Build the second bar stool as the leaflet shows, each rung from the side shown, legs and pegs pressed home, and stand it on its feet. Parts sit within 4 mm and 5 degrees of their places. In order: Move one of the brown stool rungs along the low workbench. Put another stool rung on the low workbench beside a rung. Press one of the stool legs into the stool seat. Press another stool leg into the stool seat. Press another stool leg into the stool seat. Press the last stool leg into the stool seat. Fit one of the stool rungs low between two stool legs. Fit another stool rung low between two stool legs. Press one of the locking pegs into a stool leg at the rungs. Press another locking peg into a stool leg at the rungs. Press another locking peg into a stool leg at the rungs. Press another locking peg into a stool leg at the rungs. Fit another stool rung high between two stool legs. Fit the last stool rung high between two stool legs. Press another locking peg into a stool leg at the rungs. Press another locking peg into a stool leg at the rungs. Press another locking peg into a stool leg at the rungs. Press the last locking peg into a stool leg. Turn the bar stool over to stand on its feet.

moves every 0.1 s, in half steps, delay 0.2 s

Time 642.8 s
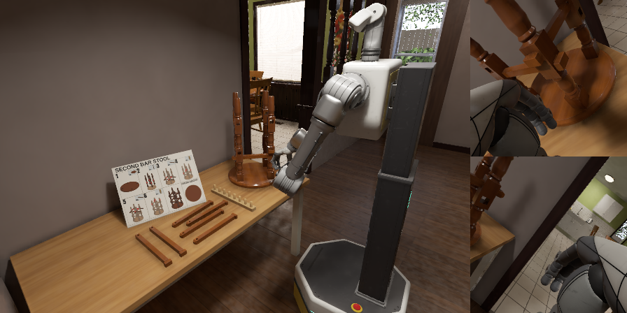C523 R626654687473594521426466558036t514525634i525577635m506577635r489578631e734576642 L555665593498600500579501438036t514475634i525423635m507423636r489422631e548633495

R487504469498496497500 L439514458500464500500e507502472
R478510454498494494500 L436518460500464500500e508504477
R471516437497492492500 L434518461500466500500e507502482
R466518423496490491500 L432520458500466500500e506502481
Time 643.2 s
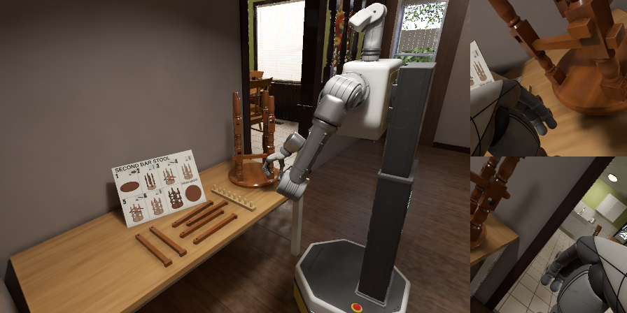C523 R624655682475595519424468557036t514525634i525577635m506577635r489578631e732576644 L542668585500600501592500461036t514475634i525423635m507423636r489422631e550634488

R462518414494488489500 L429516458500464503500e503500483
R459520411494488489500 L429514461500464503500e501500492
R458522409493490490500 L429512468500464500500e497500500
R460524408493490490500 L430508472500464500500
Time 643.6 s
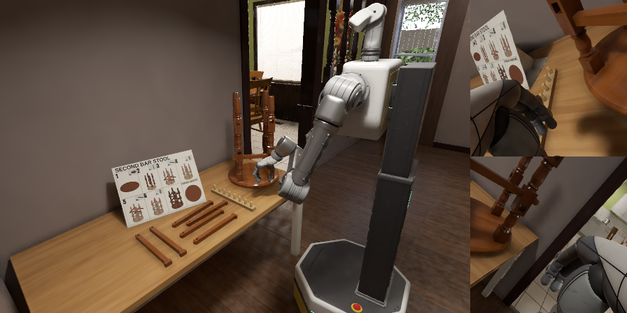C523 R616660665480597515418475552036t514525634i525577635m506577635r489578631e725579650 L527672577500600500599500485036t514475634i525423635m507423636r489422631e550634485

R461522407494488489500 L432506475500464503500
R462522408494488489500 L436508480500466503500
R461522410494488489500e450556502 L437508482500466500500
R461522410492488489500e444558502 L434508481500464500500
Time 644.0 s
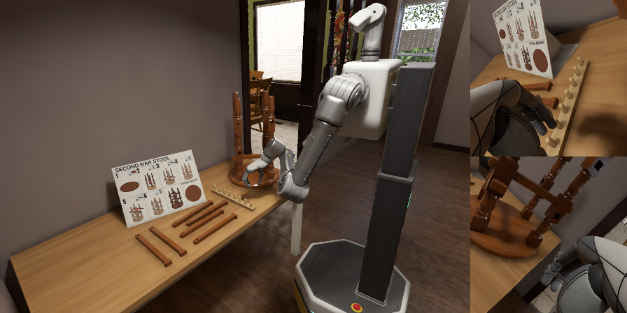C523 R608665646486599509413484546036t514525634i525577635m506577635r489578631e717591650 L513674572500600500599500511036t514475634i525423635m507423636r489422631e550634487

R458518409492488489500e443560497 L431506481501464502500
R460518412494488489500e441562491 L433506483500464503500
R461518417494488489500e439560488 L435506483498466501500
R465516426494490492500e442552488 L444506484500470500500
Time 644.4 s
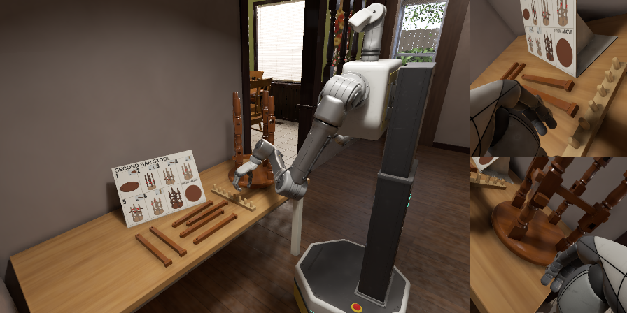C523 R599670626495600504408494538036t514525634i525577635m506577635r489578631e706603649 L497677568500600500592500539036t514475634i525423635m507423636r489422631e548633492

R468512437495492494500 L452504486500474500500
R474508452496494495500 L464502489500480503500
R481506464496496495500 L474500492500486503500
R492504479
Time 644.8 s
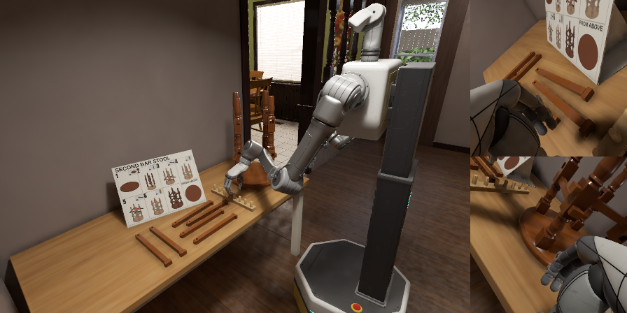C523 R593673615499600501406499534036t514525634i525577635m506577635r489578631e695613646 L488678566500600500585500553036t514475634i525423635m507423636r489422631e546632498

L496498498500498500500
R500498497
hold
hold
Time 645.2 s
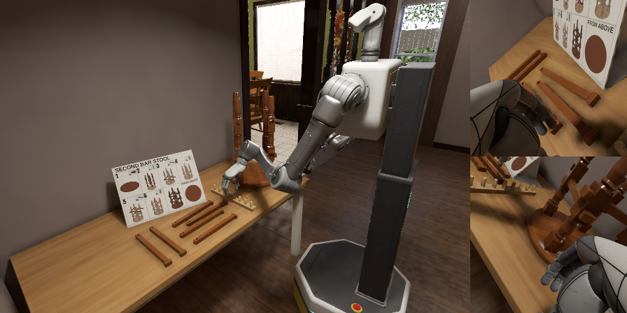C523 R592674612500600500406500533036t514525634i525577635m506577635r489578631e693615645 L486678566500600500583500556036t514475634i525423635m507423636r489422631e545632499

B503505503
B508515507
B514526512
B519536517
B523545521
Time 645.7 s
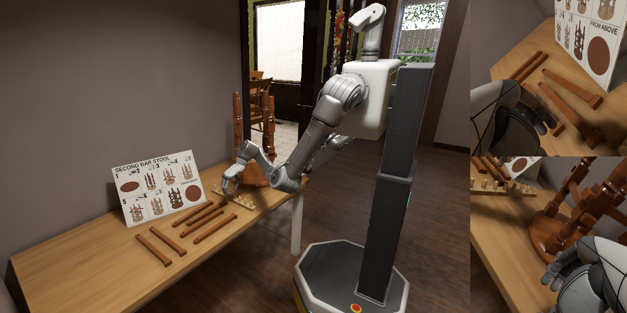C523 R588674610500600500405500532036t514525634i525577635m506577635r489578631e685615644 L483677562499600500582501557036t514475634i525423635m507423636r489422631e540632495

B527552525
B530557527
B531560529
B531561529
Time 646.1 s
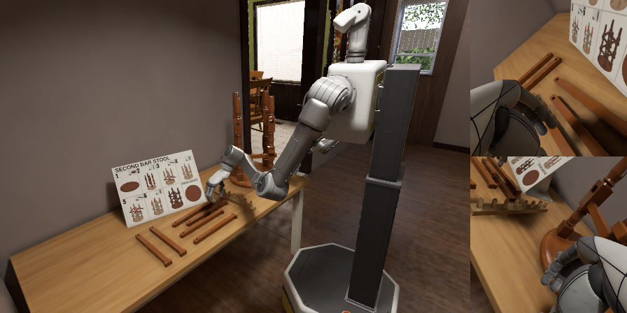C523 R558673594500600500403500525036t514525634i525577635m506577635r489578631e656615636 L457678539500600500578500563036t514475634i525423635m507423636r489422631e522632477

B531560529
B529556527
B526551524
B522543520
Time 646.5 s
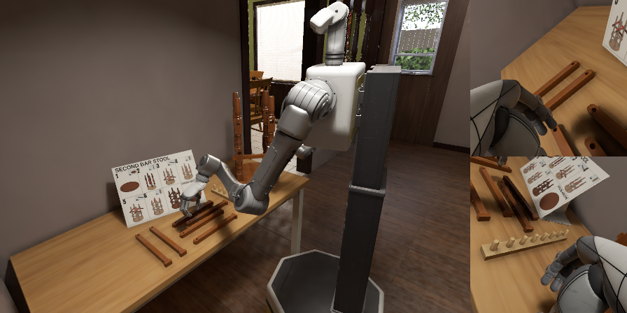C523 R532673577500600500402500518036t514525634i525577635m506577635r489578631e623615625 L435678514500600500573500568036t514475634i525423635m507423636r489422631e502632455

L504496500 B518534516
B513523512
B507513506
hold
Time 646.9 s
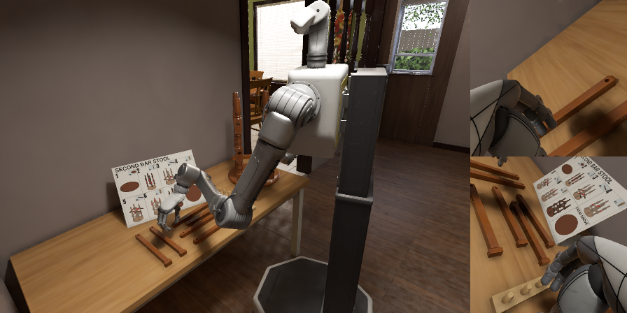C523 R512673562500600500401500512036t514525634i525577635m506577635r489578631e603615616 L419678494500600500569500572036t514475634i525423635m507423636r489422631e490632441

hold
hold
hold
hold
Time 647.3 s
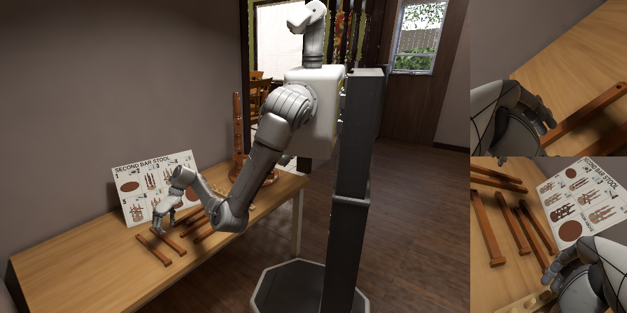C523 R511673561500600500401500512036t514525634i525577635m506577635r489578631e602615615 L418677492500600500569500573036t514475634i525423635m507423636r489422631e490632440

hold
hold
L501502502
L490528513
